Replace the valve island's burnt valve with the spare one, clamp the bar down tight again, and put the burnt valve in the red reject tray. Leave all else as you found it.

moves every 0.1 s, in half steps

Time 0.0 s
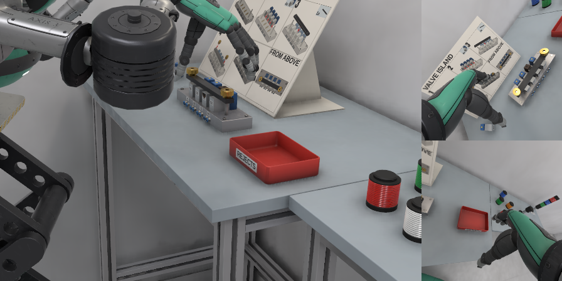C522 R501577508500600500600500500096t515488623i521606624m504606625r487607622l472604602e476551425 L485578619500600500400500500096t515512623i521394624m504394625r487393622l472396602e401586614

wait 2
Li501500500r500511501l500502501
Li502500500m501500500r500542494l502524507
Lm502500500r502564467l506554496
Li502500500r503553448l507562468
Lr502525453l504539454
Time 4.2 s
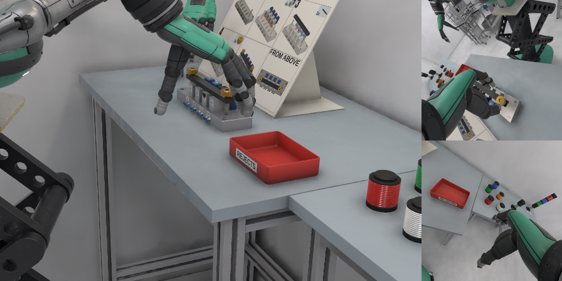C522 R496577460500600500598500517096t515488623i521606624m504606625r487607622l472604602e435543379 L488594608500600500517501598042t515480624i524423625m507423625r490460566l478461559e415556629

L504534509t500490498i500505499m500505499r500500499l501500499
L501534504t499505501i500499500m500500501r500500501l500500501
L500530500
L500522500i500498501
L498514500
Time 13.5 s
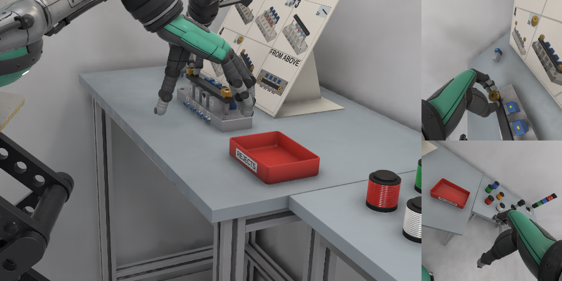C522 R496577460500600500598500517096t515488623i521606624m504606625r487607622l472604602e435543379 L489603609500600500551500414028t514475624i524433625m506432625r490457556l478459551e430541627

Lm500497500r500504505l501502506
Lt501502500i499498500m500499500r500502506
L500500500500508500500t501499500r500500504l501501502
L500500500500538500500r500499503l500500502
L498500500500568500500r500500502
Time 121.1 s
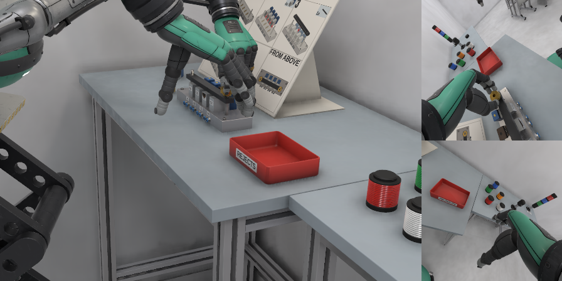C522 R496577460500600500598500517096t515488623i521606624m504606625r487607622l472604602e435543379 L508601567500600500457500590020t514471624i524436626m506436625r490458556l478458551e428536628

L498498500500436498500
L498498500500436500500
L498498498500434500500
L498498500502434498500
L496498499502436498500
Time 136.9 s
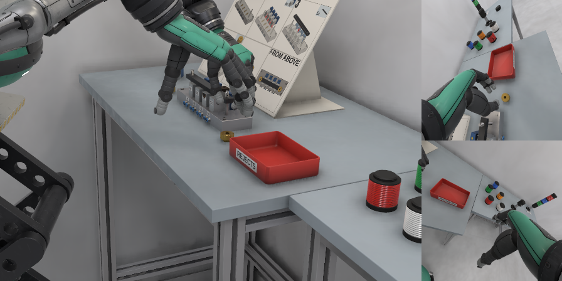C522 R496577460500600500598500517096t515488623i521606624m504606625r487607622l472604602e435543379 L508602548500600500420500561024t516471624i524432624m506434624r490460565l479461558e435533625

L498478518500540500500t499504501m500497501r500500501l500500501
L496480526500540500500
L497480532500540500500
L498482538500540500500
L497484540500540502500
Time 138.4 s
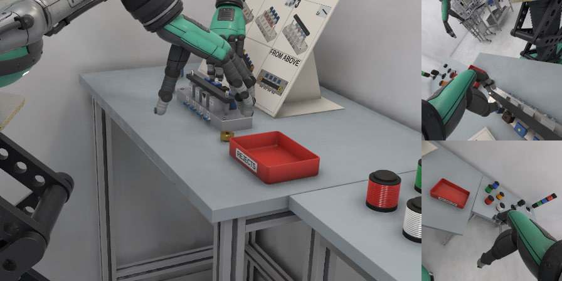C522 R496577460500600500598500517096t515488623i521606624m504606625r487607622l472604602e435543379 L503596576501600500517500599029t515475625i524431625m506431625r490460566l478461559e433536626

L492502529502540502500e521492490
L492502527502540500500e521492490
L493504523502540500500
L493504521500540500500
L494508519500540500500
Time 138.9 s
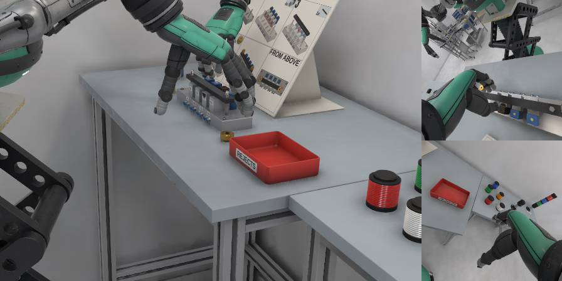C522 R496577460500600500598500517096t515488623i521606624m504606625r487607622l472604602e435543379 L501597582500600499551500586029t515475625i524431625m506431625r490460566l478461559e438535623

L494510517502538500500
L495508513502538500500
L495508513500540500500
L495508511500540500500
L496508509502540500500e521492486
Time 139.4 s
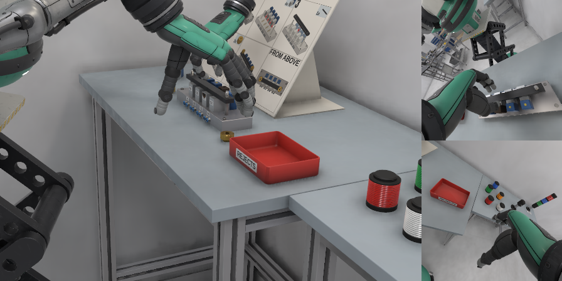C522 R496577460500600500598500517096t515488623i521606624m504606625r487607622l472604602e435543379 L499599586501600499578500563029t515475625i524431625m506431625r490460566l478461559e443535621

L496506507502540500500e520486486
L496506507500536500500e517486487
L499510506499522504500e515496489
L499514504498508508500
L500516500
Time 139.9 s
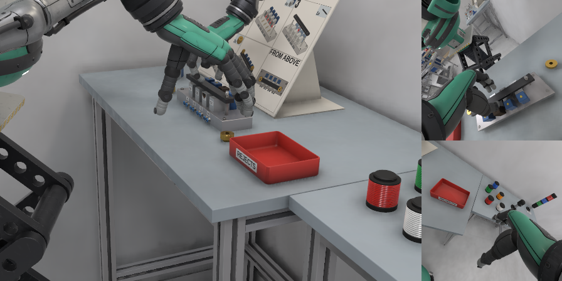C522 R496577460500600500598500517096t515488623i521606624m504606625r487607622l472604602e435543379 L499602588498600499591503542029t515475625i524431625m506431625r490460566l478461559e448534618

L500514500
L500508500
hold
hold
hold
L500506500
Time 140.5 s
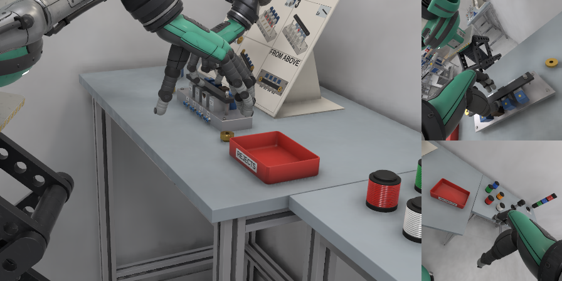C522 R496577460500600500598500517096t515488623i521606624m504606625r487607622l472604602e435543379 L499604588497600499591504542029t515475625i524431625m506431625r490460566l478461559e449534617

L498512500
L498512500
L498510500
L500508500
hold
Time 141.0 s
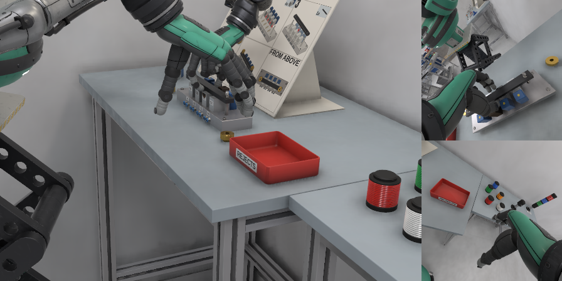C522 R496577460500600500598500517096t515488623i521606624m504606625r487607622l472604602e435543379 L498606588497600499591504542029t515475625i524431625m506431625r490460566l478461559e449535617

L500502500
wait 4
L500502500m500501500
Lt500496500i500501500m499500500
Lt500494500i500504500
hold
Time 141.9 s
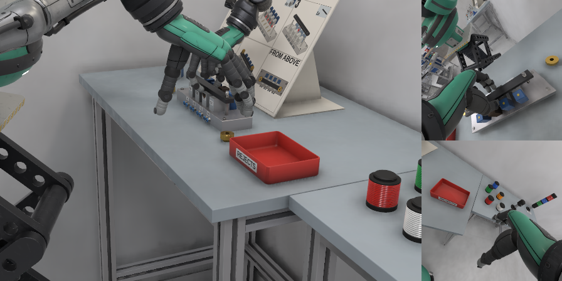C522 R496577460500600500598500517096t515488623i521606624m504606625r487607622l472604602e435543379 L498607588497600498591504542025t515471625i524432625m506431625r490460566l478461559e449536617

Lt500495500i500504500
Lt500495500i500504500m501500500
Lt500500499i500505500
Lt500500499i500505500
Li500506499
Lt500501500i499507499
L502504502i499507499
Lt500497499i499503499m500501499
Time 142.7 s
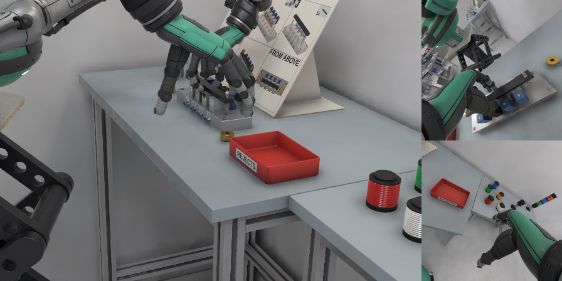C522 R496577460500600500598500517096t515488623i521606624m504606625r487607622l472604602e435543379 L498607588496600498591504542023t515471624i524436626m507431625r490460566l478461559e449536617

Lt501489497i499506498m500505499r500500498l501500498
Lt502482495i498510497m499508498r500500497
Lt502481494i498511497m499508498l501500497
Li498512496r500500497l501500497
Li498513496m500508497r500500497
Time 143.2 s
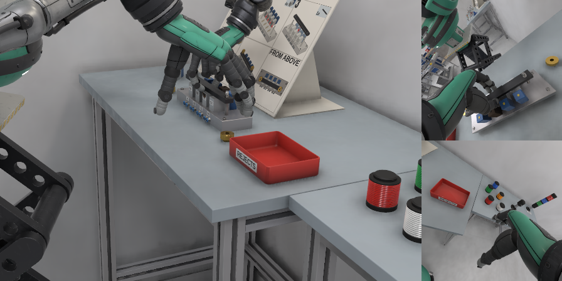C522 R496577460500600500598500517096t515488623i521606624m504606625r487607622l472604602e435543379 L498607588496600498591504542019t515468624i524436626m506433625r490460562l479461556e449536617

Lr500500497l500500498
Lr500500497l500500498
Ll500500498
Lr500499497l500499498
Ll500499498
hold
Lr499499499l500499499
Ll500499499
Lr499499499
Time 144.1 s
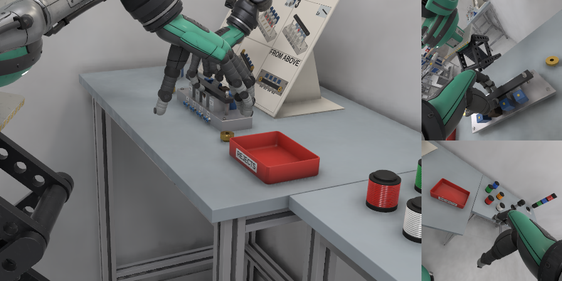C522 R496577460500600500598500517096t515488623i521606624m504606625r487607622l472604602e435543379 L498607588496600498591504542019t515468624i524436626m507433625r490458556l478459551e449536617

Lr500498499l500499499
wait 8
Lm499508497
hold
hold
Lt502483494
hold
hold
hold
hold
hold
hold
L502502500
L502500500t501487496i499510497m500506497
Lt500496499i500503499m500502499
Lt500501500i500499500m500499500
Lt500502500i500499500m500499500
Lt500502500i500498500m500498500
L500500500t500503500i500497500m500497500
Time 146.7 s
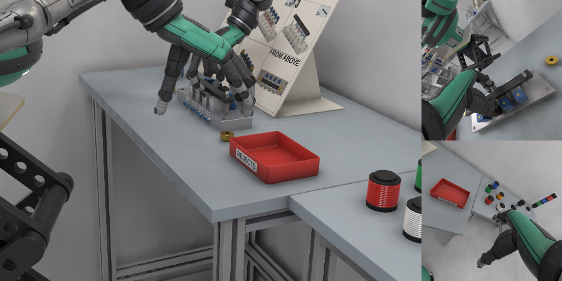C522 R496577460500600500598500517096t515488623i521606624m504606625r487607622l472604602e435543379 L499607588497600499591504542022t515470624i524434626m506431625r490457556l478458551e449536617

Lt500503500i500496500m500497500
Lt500503500i500496500m500499500
Li499496500m500502500
hold
L500498500t500501500i500498500m500501500r500501501l500501501
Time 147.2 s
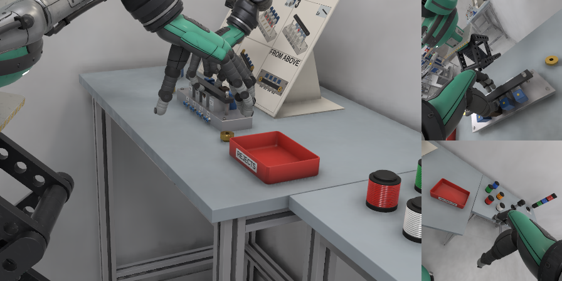C522 R496577460500600500598500517096t515488623i521606624m504606625r487607622l472604602e435543379 L499607588497600499591503542028t514473624i523429626m506431625r490457556l478458551e449536617

L500492500t500502500i501500500r500501502
L500482500i501501500r500502506l500501504
L498472500t501502501r500501504l501503505
L498468500m500499501l501502506
L498478500r500502503l501501504
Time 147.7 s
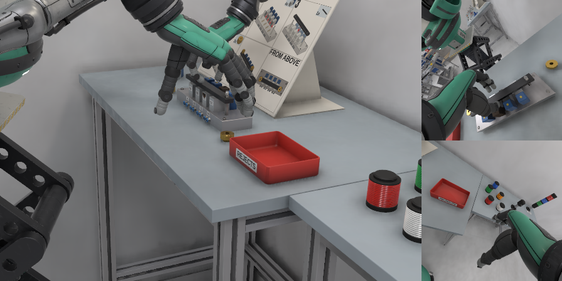C522 R496577460500600500598500517096t515488623i521606624m504606625r487607622l472604602e435543379 L498601588497600499591503542031t515476625i524430626m506430625r490459561l478461557e448534618

Lr500502503l500499503
L500498500r500501503l500500502
Lr500500502
Lt500501500
L500500500t500504500i500495501m500504497
Lt499515502i497483502m499517486
Lt500527500i496472500m499524469r500499501
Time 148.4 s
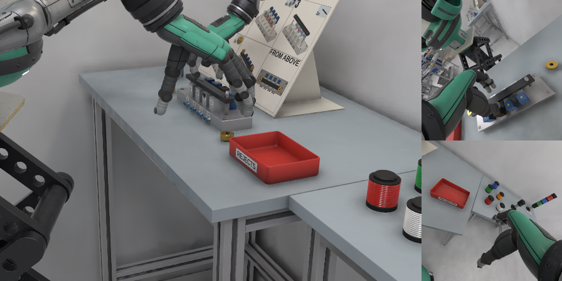C522 R496577460500600500598500517096t515488623i521606624m504606625r487607622l472604602e435543379 L499601588497600499591503542036t515480625i523424627m506436621r490461565l478461559e448534618

Lt500531498i492471497m500520460
Lt501523497i494481496m501511467
hold
Lm500502493
Lm500500495
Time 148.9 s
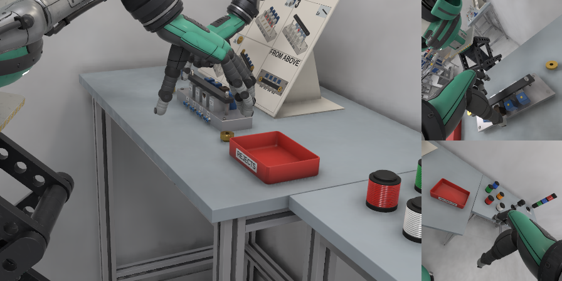C522 R496577460500600500598500517096t515488623i521606624m504606625r487607622l472604602e435543379 L499601588497600499591503542071t515512623i516395624m506457578r490460566l478461559e448534618

Lm500499496
hold
hold
hold
Lt499491502i499511502
Lt499485502i499517502
